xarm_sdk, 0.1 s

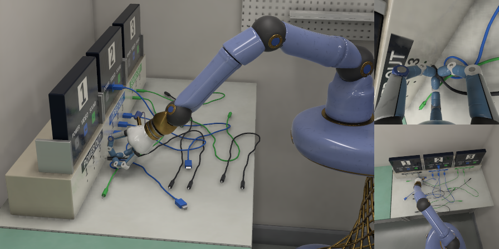R 754 221 835, 77 -4 -64, -64 2 -77, 8, tips 0 -11 131, 11 5 131, -13 5 131. Base. Camera 373 1686 1645, 10 -90 -42, -99 -11 1
arm.set_servo_cartesian([753.8, 220.5, 835.5, -129.5, -0.7, -92.2])
arm.set_gripper_position(49)
arm.move_thumb(0.0, -10.7, 131.4)
arm.move_index(10.7, 5.0, 131.0)
arm.move_middle(-12.8, 5.0, 131.5)
base.move(0.0, 0.0, 0.0)

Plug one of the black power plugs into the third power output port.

arm.set_servo_cartesian([757.8, 223.7, 840.3, -125.7, -0.2, -93.8])
arm.set_gripper_position(0)
arm.move_thumb(0.0, -9.5, 130.9)
arm.move_index(-8.2, 2.9, 116.0)
arm.move_middle(6.2, -1.0, 115.4)
base.move(-0.1, 0.0, 0.0)
